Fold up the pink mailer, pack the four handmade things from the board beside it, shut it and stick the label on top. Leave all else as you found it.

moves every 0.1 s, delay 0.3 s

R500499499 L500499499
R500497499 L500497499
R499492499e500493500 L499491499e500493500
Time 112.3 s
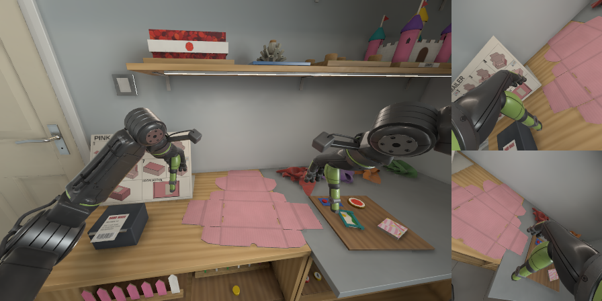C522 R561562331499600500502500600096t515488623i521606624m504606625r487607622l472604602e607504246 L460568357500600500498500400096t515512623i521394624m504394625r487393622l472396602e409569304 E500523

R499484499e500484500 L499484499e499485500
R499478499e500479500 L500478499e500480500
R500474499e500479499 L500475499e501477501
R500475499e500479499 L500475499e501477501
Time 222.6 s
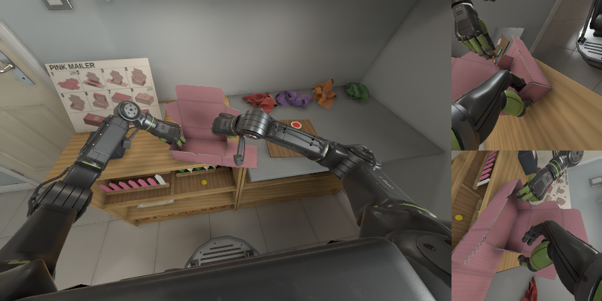C552 R500607356513584553406495532031t515524624i524570625m506570625r490540566l479539560e587587305 L446626357504597526401500516004t515463623i523444624m505444623r490458556l478459551e401591282 E492552

R509495498491510511500t500499500i500501500 L503499491501491500500
R510495498491510511500 L503500491501491500500t502483494m500507497
R511495497490511511500 L504499492500491500500
R511495497490511511500 L504498492500491500500
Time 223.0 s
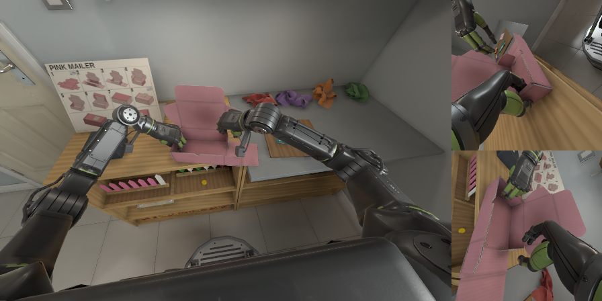C552 R504605355506592538414485549033t515523624i524571625m506571625r490540566l479539560e590588303 L447625354501597526400500504005t515463623i523444624m505444624r490457556l478458551e398593278 E492552

R510495498491511511500t500499500i500501500m500501500 L503499492500491500500
R510495498491511511500 L502501495
R510495498490511511500t500499501 L501503498
R510498497490511511500 L500505499
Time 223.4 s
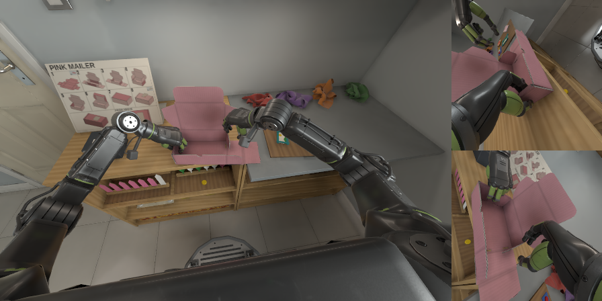C552 R508603353493597523428479566034t515522624i524572625m506571625r490540566l479539560e594590298 L448625350497596526401499489005t514464623i523445624m506443624r490457556l478458551e395596272 E492552

R511501497491511511500 L500506499t503481493i498508497m500508496
R512505496491511511500 Lt503478491i498509496m500509496
R512508495490510511500 Lt504476489i498511495m499510495
R513509495490510511500 Lt504474488m499511495
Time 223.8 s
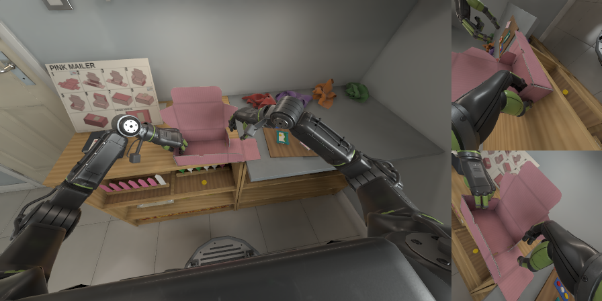C552 R512602353481597512442479579036t515521625i524572625m506572625r490540566l479539560e597591295 L448626350496596526401500486004t514464623i523445624m506444623r490457556l478458551e395596272 E492552

R513509495490511511500
R512510495491511511500
R511510495491511511500
R511509494490511511500
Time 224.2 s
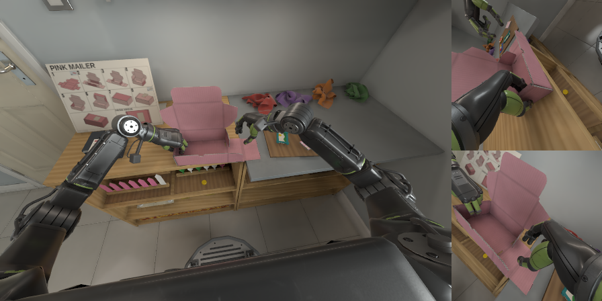C552 R516605351465594502459483590036t515521625i524572625m506572625r490540566l479539560e602594288 L448626350496596527401500486004t514463623i523445624m506444623r490457556l478458551e395596272 E492552

R509510495491510510500
R499518496493507508500
R490524496496504505500
R490517498498502502500
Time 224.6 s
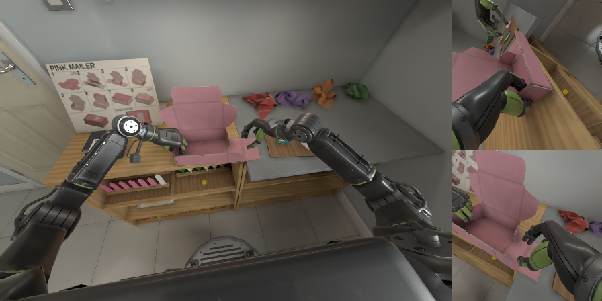C552 R521609348449586496478491597036t515521625i524573625m506572625r490540566l479539560e606596280 L448626350496596527401500486004t514463623i523445624m506444623r490457556l478458551e395596272 E492552

R496506499
Lt505475489
hold
R499500499i500499500
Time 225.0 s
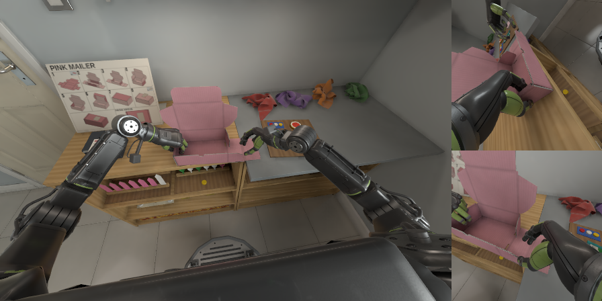C552 R519617347442581494486497599036t515521625i524573625m506572625r490540566l479539560e605601276 L448626350496596527401500486004t514463623i523445624m506444623r490457556l478458551e395596272 E492552

R495506494500502500500
R490513489500505500500t500501500m500499500
R488516487500506500500
R488514487500505500500
R493509492
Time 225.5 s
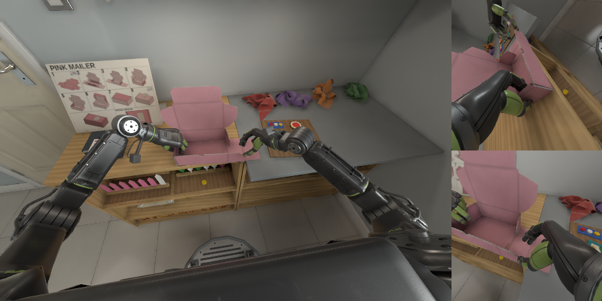C552 R518619346442581495487497599036t515521625i524572625m506572625r490540566l479539560e604602275 L448626350496596527401500486004t515463623i523445624m506444623r490457556l478458551e395596272 E492552

hold
hold
Rt500506500i500495500m500495500
hold
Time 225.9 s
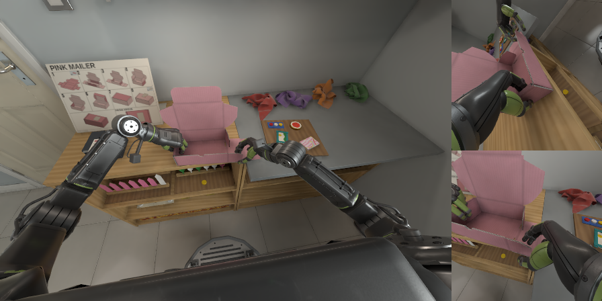C552 R513625341442581499494497600034t515522625i524572625m506571625r490540566l479539560e600608271 L448626350496596527401500486004t515463623i523445624m506444623r490457556l478458551e395596273 E492552

Ri500495500
Rt501508498i500497499m500497499r500500499l500500499
Rt500505500i500496500m500496500r500501500 Lt506474489
Rt500504500i500496500m500496500
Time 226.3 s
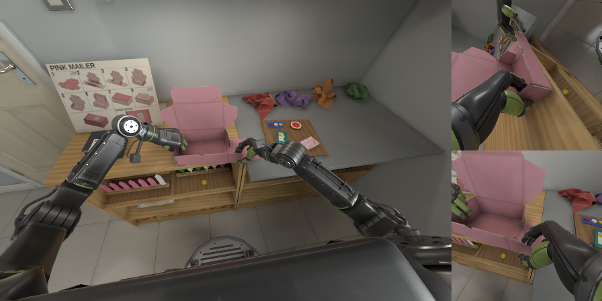C552 R513625341442581499494497600025t515527625i524567625m506567625r490540566l479539560e600608271 L448626350496596527401500486004t515463623i523445624m506444623r490457556l478458551e395596272 E492552

Rm500496501r500500501
Rt500505499m500498500r499500500
Rt501516495i499493498m500493497r500500498l500501498
Rt500504499i500498500m500498499r500500499l500500501
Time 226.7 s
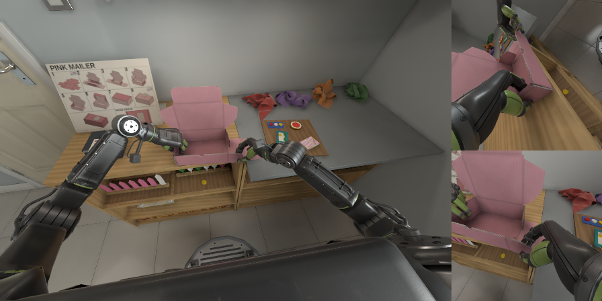C552 R513625341442581499494497600015t515533624i524563625m506563625r490541566l479539559e600607271 L448626350496596527401500486004t515463623i523445624m506444623r490457556l478458551e395596272 E492552

Rt501508497i499495499m500495498r500500498l500500499
Rt502518492i499491497m499490496r500500497l500501498
Rt505532481i497483492m499483491l501500497
Rt505532480i497484492m499483491r500500497l501501498
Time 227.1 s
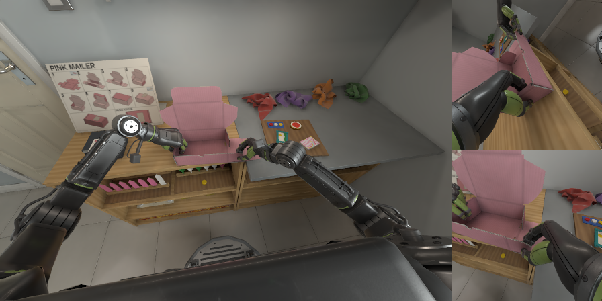C552 R513625341442581499494497600003t515541622i523558625m506558624r490540565l479539559e600607271 L448626350496596527401500486004t515463623i523445624m506444623r490457556l478458551e395596272 E492552

R500499500500499500500t505532480i497483492m499482490r500500497l501501498
R499499503500493499500l500501498
R498499506500486499500r500500497l500500498
R498499508500482499500t506532480l500500498
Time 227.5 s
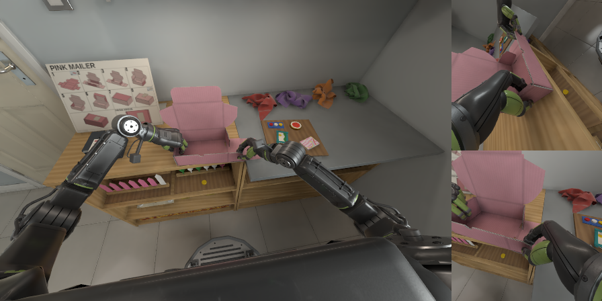C552 R513625341442581499493497600000t515544621i521556624m506556623r490540561l479540556e600607271 L448626350496596527401500486004t515463623i523445624m506444623r490457556l478458551e395596272 E492552

R498499507499481500500
R497499507499482500500m500483491r500501498l500501498
R497498507500482500500
R496498507500482499500
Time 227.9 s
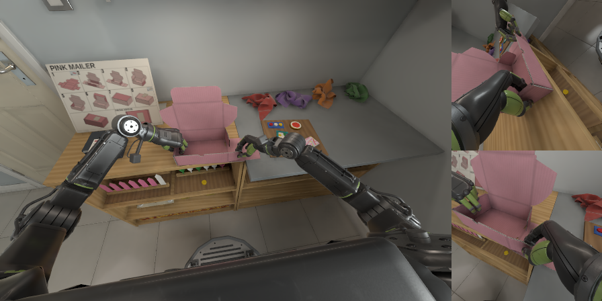C552 R513625343445582486472497596000t515544621i520556624m505556623r490540558l479540553e602603276 L448626350496596527401500486004t515463623i523445624m506444623r490457556l478458551e395596273 E492552

R495499507500482499500r499501499
R495499506500482500500
R494499506500481500500
R493499507500481499500r500502499
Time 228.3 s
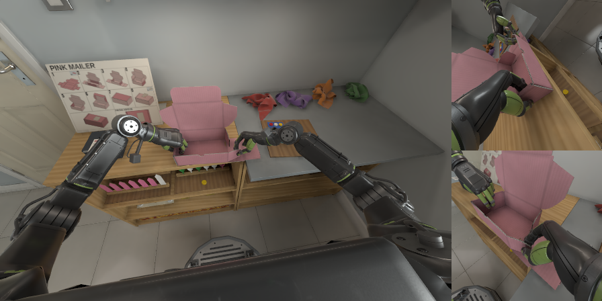C552 R512624346452582470444498583000t516544621i521555624m508555623r490541557l478541551e599598286 L448626350496596527401500486004t515463623i523445624m506444623r490457556l478458551e395596272 E492552

R491498507500482499500
R490499508501482499500
R489499507501483499500t503526486i500487494m497487493
R492498505500490499500t501509496i500496498m499495498r500499500
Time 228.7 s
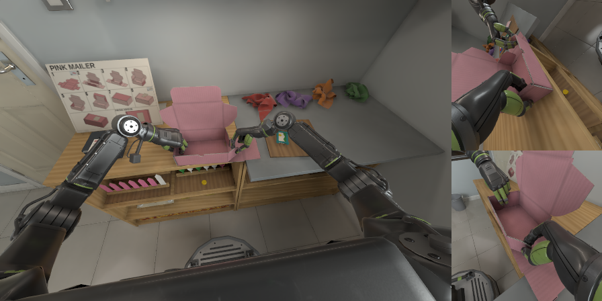C552 R510624349461582459425498566000t516544621i521555624m508555623r490543556l478541551e593597293 L448626350496596527401500486004t515463623i523445624m506444623r490457556l478458551e395596272 E492552

Rt500499500i499501500m501501500
Rt501497500i499504500m502502499
Rt501496500i500506501m501504500
Rt500491501i501508501m500507500r500499504l500500503
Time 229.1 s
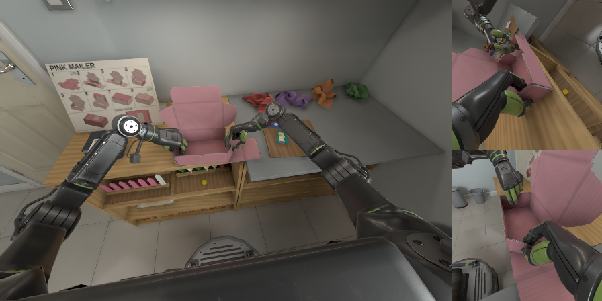C552 R507624351471583452414498550000t515542622i522555623m507556624r490543556l478541551e584595301 L448626350496596527401500486004t515463623i523445624m506444623r490457556l478458551e395596272 E492552

Rt500489502i501505502m500508502l500499503 Lt507474488i497512495m499511494
Rt500489502i501503501m498507502r500499507l501497504
R498500500501501499500t500491502i502502501m498506502l501498504
R491500504505504497500t500494501i501502500m498504501l500500503
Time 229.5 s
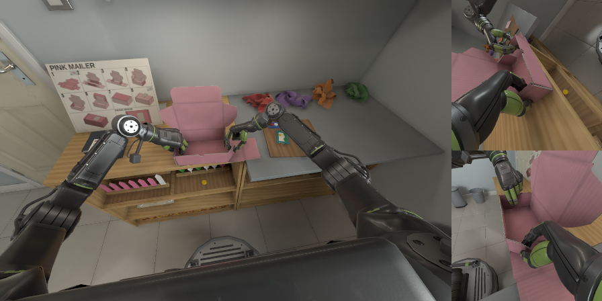C552 R507624351470583452414499551013t515534623i522562624m508562624r490542558l478541553e583595302 L448626350496596527401500486004t515463623i523445624m506444623r490457556l478458551e395596272 E492552

R484499507508508495500t500493500i501505500m499506500r500500502l500501503
R481498507509511494500t500496500r500500502l500500502
R482498505508512495500t501498499i500504500m500505499
R480498500508511495500t501501499i500502500r500499501
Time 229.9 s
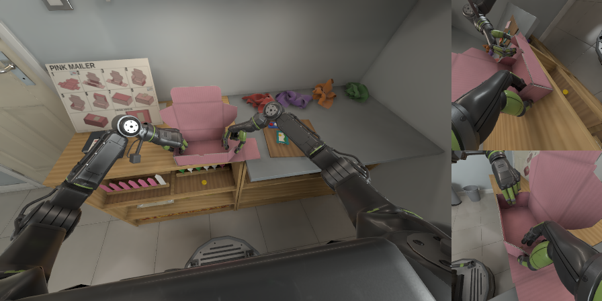C552 R505624353471586458416499554030t515522625i523565625m506569626r490541564l478539557e583595302 L448626350496596527401500486004t515463623i522445624m507444623r490457556l478458551e395596272 E492552

R477499495507509495500t501503499i500499500m500501500
R474498491506508495500t502512499i500496499m501495499
R475498490506506495500t502522496i499492498m500490498r500500497l501500498
R485499493504503497500t504531491i499488496m500486495
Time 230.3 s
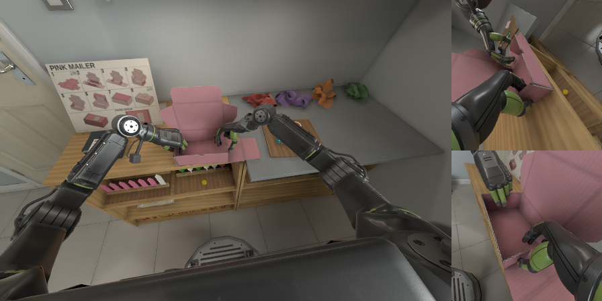C552 R495624355473593475427498569038t514518624i523569625m506574625r490540566l478539559e581596302 L448626350496596526401500486004t515463623i522445624m507444623r490457556l478458551e395596272 E492552

R495500497501501499500t500495501i500505501m500501501r500500501l500500501
Rt499483504i501509502l500500502
Rt499476506r500500503
Rt500484503r500501502
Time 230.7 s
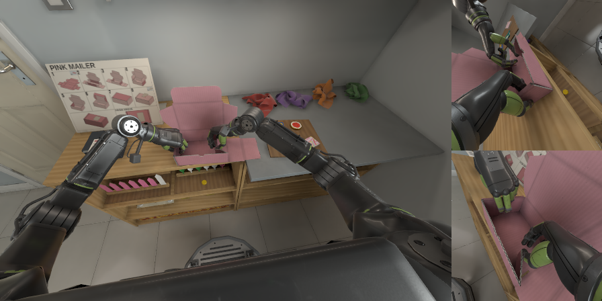C552 R488624352477595481431497573003t516543619i523559622m506562622r490540563l479539557e578597303 L449626350496596527401500486004t515463623i522445624m507444623r490457556l478458551e395596272 E492552

Rr500501502
R506500502499499501500
R518500507496496503500t501499499
R526496510494495505500t502501499
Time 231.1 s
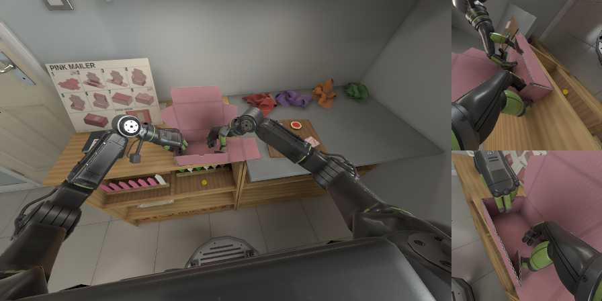C552 R488624352477595481431497573036t514518625i524570625m506569625r490540566l479539559e578597303 L448626350496596527401500486004t515463623i522445624m507444623r490457556l478458551e395596272 E492552

R524484508495496505500t502503499e515488502
R521473505497498503500t501502499i500501500m500501500r500500499
R520466503498500502500t500508499i500499500m500499500r500500498
R523471500498504503500i500498500l500500499
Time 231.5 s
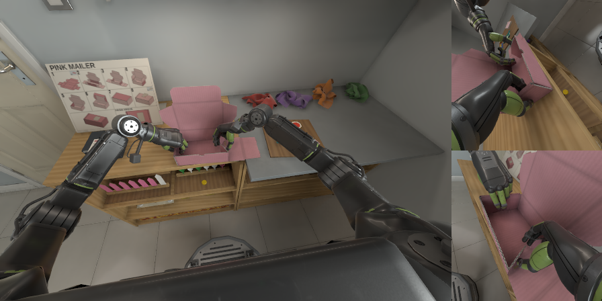C552 R496623355473593474428498569038t515517625i524570625m506569625r490540567l479539559e581595302 L448626350496596527401500486004t515463623i522445624m507444623r490457556l478458551e395596272 E492552

R531485498497509506500t500503500i500501500m500501500
R538498497495513508500t500494500i500507500m500507500l501500500
R539502497494514509500t499491500i500509500m500509500r500500501l500500501
R539503497494513509500t499491500i500509500m500509500l500500501
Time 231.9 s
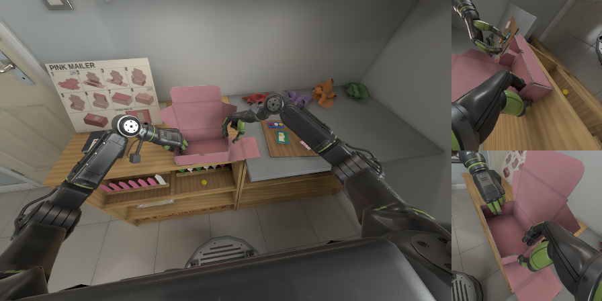C552 R506611356467590473430497572030t516524624i524569625m506569625r490540566l479539559e589590302 L449626350496596527401500486004t516463623i522445624m507444623r490457556l478458551e395596272 E492552

R540502497495513509500t500493500i500507500m500507500
R538502497495514509500t500492500i500507500m500508500 Lt506475489i499512495
R535502494495514509500i500506500m500506500
R530502490495513509500t500493500i500507500m500507500
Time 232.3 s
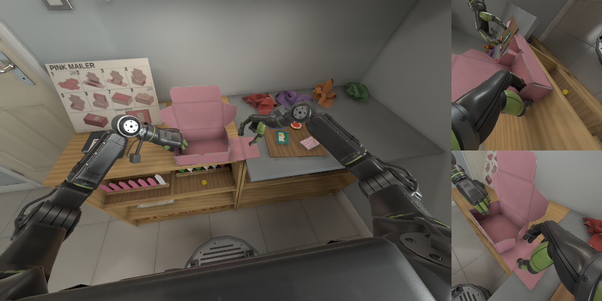C552 R522611355450583474447495585049t515515624i524579625m506579625r490540566l479539560e603591290 L448626350496596527401500486004t515463623i522445624m507444623r490457556l478458551e395596272 E492552

R525503487494514509500t500494500i500506500m500505500
R521504485494513508500t500493500i500507500m500507500
R520506484495512508500t500495500
R517511486496510507500
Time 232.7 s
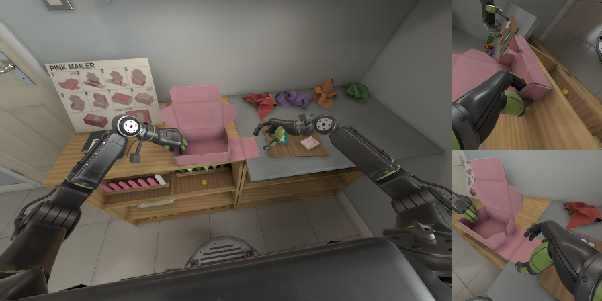C552 R537612352434573481467495594066t515507624i524588625m506587625r490540566l479539560e614588276 L448626350496596527401500486004t516463623i523445624m507444623r490457556l478458551e395596272 E492552

R511519493498506503500
R505521499
R501512500
R500504500
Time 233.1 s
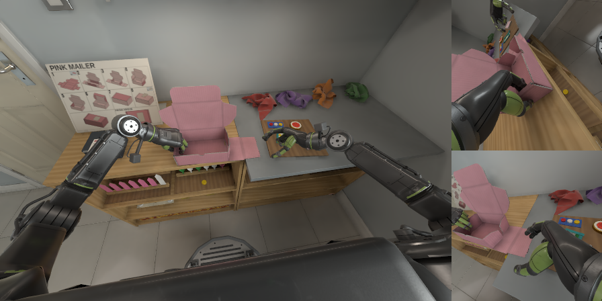C552 R544616346424564488484499599077t515501624i524593625m506593625r490540566l479539560e622583263 L448626350496596527401500486004t516463623i523445624m507444623r490457556l478458551e394596273 E492552

hold
hold
R499499499
hold
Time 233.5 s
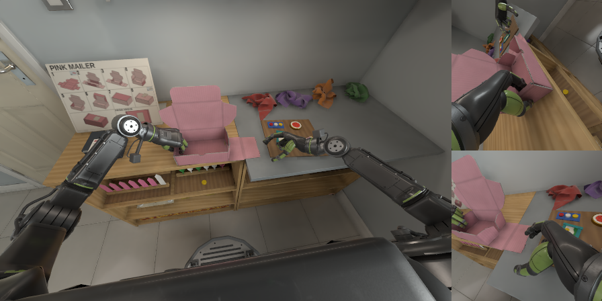C552 R545621346424564489485499599077t515501624i524593625m506593625r490540566l479539560e621585261 L448626350496596527401500486004t516463623i523445624m507444623r490457556l478458551e395596272 E492552

R498499499
hold
R499498499
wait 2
R500500506500498500500 L498505498500500495500
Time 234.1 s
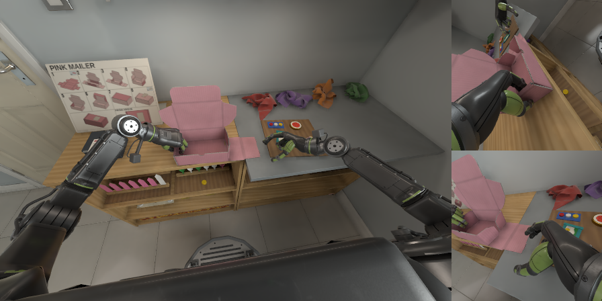C552 R545621346424564489484499599077t515501624i524593625m506593625r490540566l479539560e621585261 L448626350496596527401500486004t516463623i523445624m507444623r490457556l478458551e395596272 E492552

R499499510500496500500 L495505498500500489500
R499499508 L494505498501500487500
L493506498501500487500
L493506497501500487500
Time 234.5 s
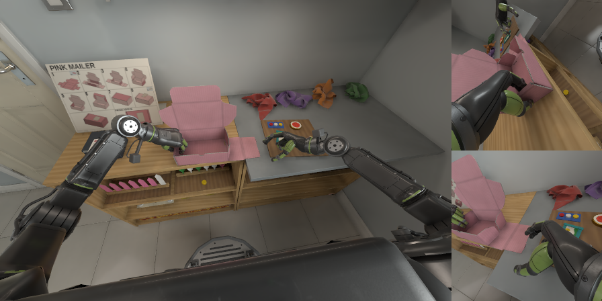C552 R545621348424564487482499598077t515501624i524593625m506593625r490540566l479539560e619587264 L448626350501596527401505486004t516463623i523445624m507444623r490457556l478458551e394597271 E492552

L494506498500500488500
L496506498500500493500
hold
L500505498
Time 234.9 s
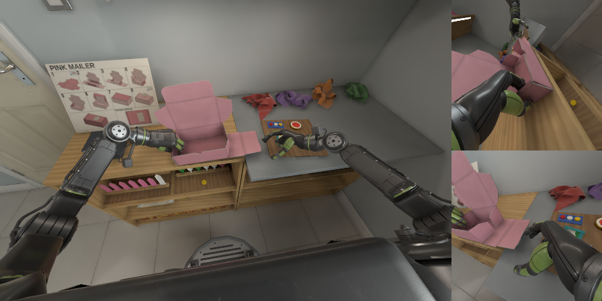C552 R545621349424564486481499598077t515501624i524593625m506593625r490540566l479539560e619588264 L446626350520594529404525486004t516463623i523445624m507443623r490457556l478458551e393600266 E492552

hold
R497500499500500501500i500499500m500499500
R485505498500501503500
R473510497501502505500t500501500
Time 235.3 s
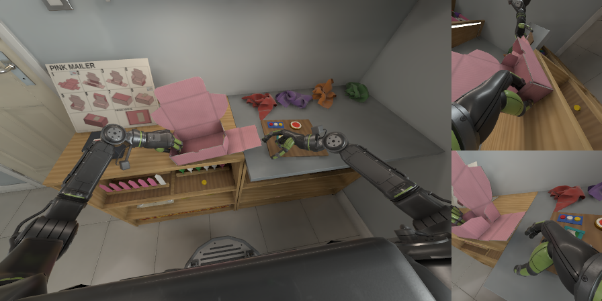C552 R545621349424564486481499598077t515501624i524593625m506593625r490540566l479539560e619588264 L446626350524593530405529486004t516463623i523445624m507443623r490457556l478458551e393601265 E492552

R467510496501502507500i500499500
R469508496500501507500e488516502
R481505498500501504500 L502505499499501505500
R494500499 L504505499498500511500
